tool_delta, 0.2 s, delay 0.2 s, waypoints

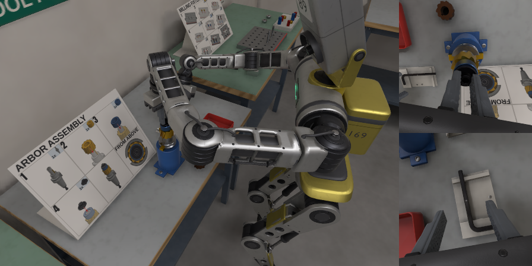R -91 759 920, -24 87 -44, -88 0 48, 60. L -109 610 695, 0 100 1, -71 0 -71, 15. Base. Camera 1642, 1 70 72, 100 -1 0

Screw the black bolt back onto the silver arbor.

R500499499500500500500 L501500499500500498509 B499500500
